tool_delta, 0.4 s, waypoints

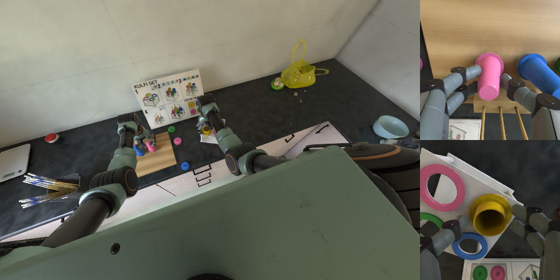R -20 721 469, -1 100 2, -91 0 -41, 53, tips 0 -36 145, 12 35 147, -12 35 147. L -365 748 377, 0 100 0, -94 0 -33, 21, tips 0 19 145, 12 -19 147, -12 -18 146. Base. Head -20 61. Camera 832, 0 88 48, 100 0 0

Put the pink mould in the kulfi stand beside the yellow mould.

R504508430469499501501t500499500i500501500m500501500 L512480428531500500485t500493498i500505498m500504499 B500500500
